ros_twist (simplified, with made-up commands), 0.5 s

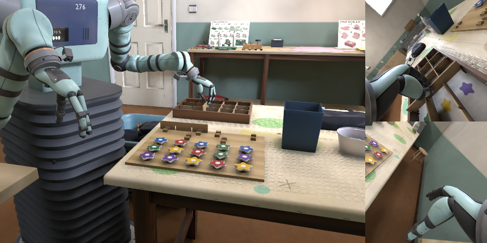R 419 -197 171, 0 0 -100, 100 0 0, 81, tips 13 -10 103, 18 89 104, 3 89 105. L 269 483 49, 13 5 -99, -89 -43 -13, 0, tips 14 -34 104, 19 -43 105, 4 -44 105. Base. Camera 936 -475 364, -61 73 -32, 77 64 0

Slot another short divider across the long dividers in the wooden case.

right_twist: {linear: {x: 0.000, y: 0.000, z: 0.000}, angular: {x: 0.00, y: 0.00, z: 0.00}}
right_gripper: {position: 0.081}
right_thumb: {thumb_x: 0.000, thumb_y: 0.000, thumb_z: 0.000}
right_index: {index_x: 0.000, index_y: 0.000, index_z: 0.000}
right_middle: {middle_x: 0.000, middle_y: 0.000, middle_z: 0.000}
left_twist: {linear: {x: 0.001, y: -0.001, z: -0.023}, angular: {x: 0.00, y: 0.00, z: 0.00}}
left_gripper: {position: 0.000}
left_thumb: {thumb_x: 0.000, thumb_y: 0.000, thumb_z: 0.000}
left_index: {index_x: 0.000, index_y: 0.000, index_z: 0.000}
left_middle: {middle_x: 0.000, middle_y: 0.000, middle_z: 0.000}
cmd_vel: {linear: {x: 0.000, y: 0.000}, angular: {z: 0.000}}
